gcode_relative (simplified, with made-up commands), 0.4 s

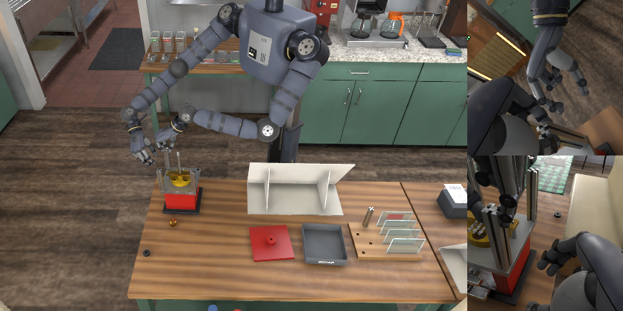R 590 -154 952, -34 39 -85, 72 69 2, 41, tips 15 19 124, 24 75 125, 6 75 125, -10 40 66, -21 39 60. L 559 -87 1027, 5 1 -100, -71 71 -3, 5, tips 16 -32 124, 16 -58 126, 7 -45 62, -10 -43 56, -21 -42 51. Base. Camera 1126 972 2000, -51 -56 -65, -75 66 1

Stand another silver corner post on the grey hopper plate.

T1 G91 G1 X0.0 Y0.0 Z0.0 A0.0 B0.0 C0.0 S41.0
T2 G91 G1 X0.5 Y-2.5 Z-6.1 A0.2 B-0.1 C0.0 S0.0
